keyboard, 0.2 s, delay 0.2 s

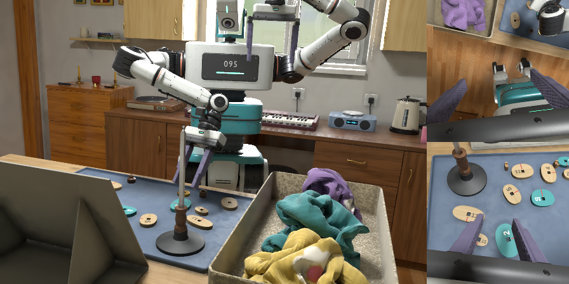R -62 413 1104, -33 82 -48, -82 1 58, 57. L 188 60 1330, 0 100 0, -100 0 -2, 128. Base. Camera 514, 1 25 97, 100 -4 0

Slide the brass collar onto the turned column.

R> a5 f8 w39 e4
